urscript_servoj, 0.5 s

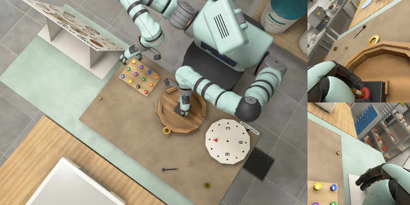R joints 152 101 -106 143 -135 124 -117, 405 -298 142, 0 0 -100, 76 -65 0, 56, tips 13 5 105, 17 73 105, 3 73 105. L joints 138 30 -97 113 -123 116 -69, 434 0 48, 0 0 -100, -72 -70 0, 16, tips 13 -26 104, 18 -56 105, 3 -53 105. Torso joints 125. Base. Camera 753 43 1289, -21 -13 -97, -57 82 1
servoj([2.6541, 1.7628, -1.8506, 2.4986, -2.3598, 2.1581, -2.0495]) # right
rq_move(78) # right
set_thumb([0.013, 0.005, 0.105]) # right
set_index([0.017, 0.073, 0.105]) # right
set_middle([0.003, 0.073, 0.105]) # right
servoj([2.4086, 0.5308, -1.6934, 1.9753, -2.1449, 2.0223, -1.2041]) # left
rq_move(205) # left
set_thumb([0.013, -0.026, 0.104]) # left
set_index([0.018, -0.056, 0.105]) # left
set_middle([0.003, -0.053, 0.105]) # left
set_torso([0.125])
set_base([0.000, 0.000, 0.0000])

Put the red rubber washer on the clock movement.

rq_move(165) # right
set_thumb([0.013, 0.017, 0.105]) # right
set_index([0.017, 0.059, 0.105]) # right
set_middle([0.003, 0.059, 0.105]) # right
servoj([2.4075, 0.5285, -1.6953, 1.9750, -2.1468, 2.0219, -1.2019]) # left
rq_move(164) # left
set_thumb([0.013, -0.018, 0.104]) # left
set_index([0.017, -0.063, 0.105]) # left
set_middle([0.003, -0.062, 0.105]) # left
set_base([0.000, 0.000, -0.0004])
